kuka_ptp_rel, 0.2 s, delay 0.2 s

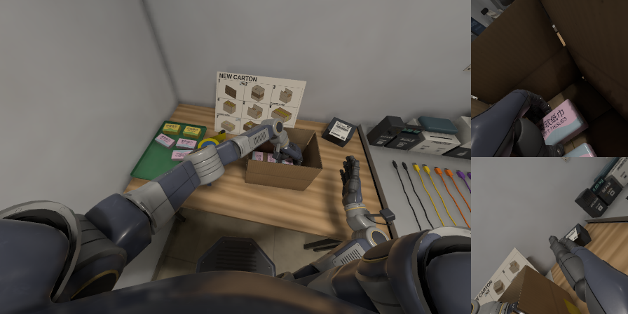R joints 63 -16 -2 101 92 -67 -5, 409 -327 933, 73 68 0, 68 -73 0, 29, tips 55 104 75, 26 143 96, 5 153 102, -18 145 97, -40 123 85. L joints -27 64 -51 19 81 -59 -67, 500 -218 800, -3 0 -100, 10 100 0, 47, tips 15 -16 125, 21 -77 126, 4 -77 126, -12 -77 122, -27 -73 110. Torso joints 586. Base. Head 3 56. Camera 104 3 1435, 56 3 -83, 6 -100 0

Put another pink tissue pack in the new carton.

R: GRIP(29.2)
L: GRIP(50.0)
L: SET_thumb({thumb_x 0.4, thumb_y 8.6, thumb_z 0.2})
L: SET_index({index_x -0.4, index_y -5.4, index_z 0.2})
L: SET_middle({middle_x -0.1, middle_y -4.1, middle_z 0.0})
L: SET_ring({ring_x -0.1, ring_y -3.9, ring_z -0.3})
L: SET_little({little_x 0.1, little_y -3.1, little_z 0.0})
